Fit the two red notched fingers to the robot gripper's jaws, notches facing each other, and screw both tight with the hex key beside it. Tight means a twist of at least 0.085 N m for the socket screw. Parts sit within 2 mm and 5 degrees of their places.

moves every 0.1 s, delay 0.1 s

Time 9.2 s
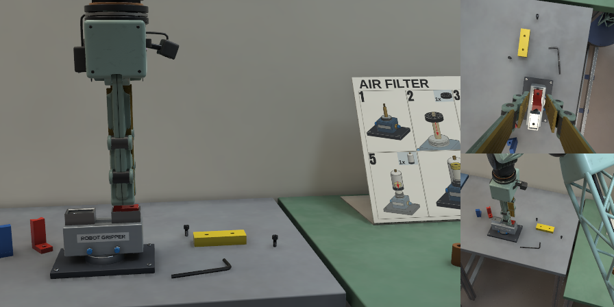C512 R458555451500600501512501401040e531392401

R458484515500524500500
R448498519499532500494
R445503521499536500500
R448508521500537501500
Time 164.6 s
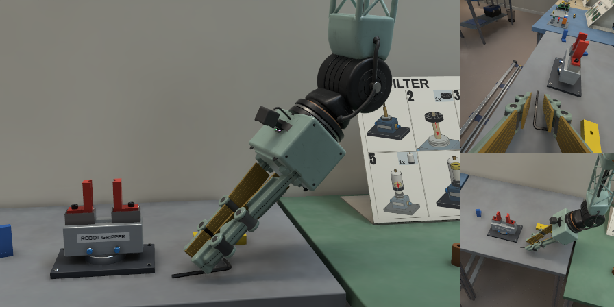C512 R489575441432570476466499594030e561400438

R476458516503498511540
R473456517504499513540
R472458517504499514540
R473462514503498513540
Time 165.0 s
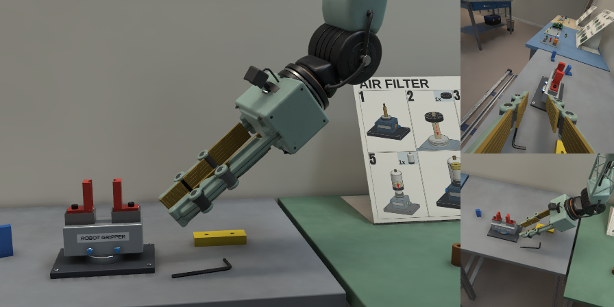C512 R481560448425563477464491593052e564395435

R478468511502499511540
R484477508501500509540
R490485506501500506540
R495492504500500504540
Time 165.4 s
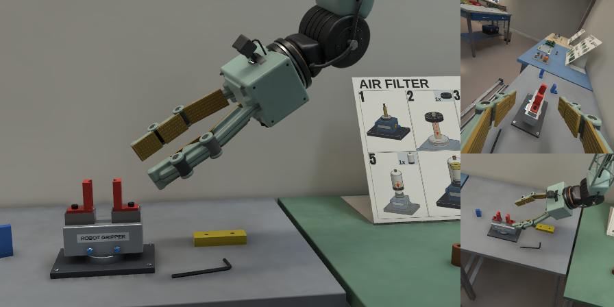C512 R471545453418552478464482592116e565392432

R498497501500500502540
R500500501500500501538
hold
hold
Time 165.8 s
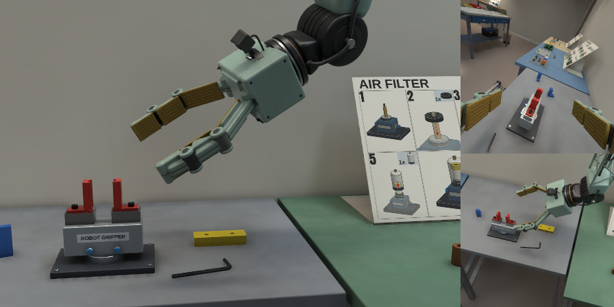C512 R470544454417551478464481591166e565392433

hold
hold
hold
hold
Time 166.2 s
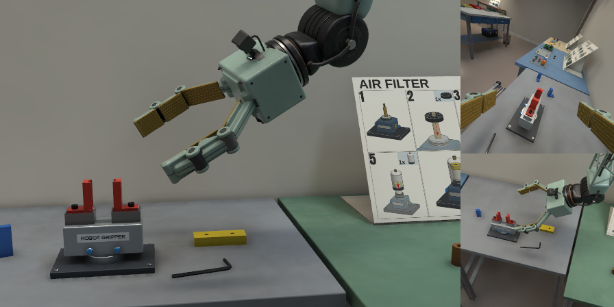C512 R470544454416550478464481591176e565392433

hold
hold
hold
hold
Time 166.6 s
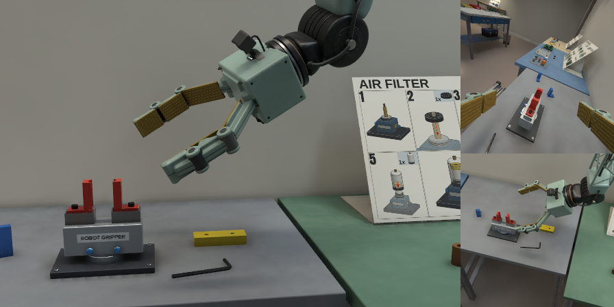C512 R470544454416550478464481592176e565392433

done
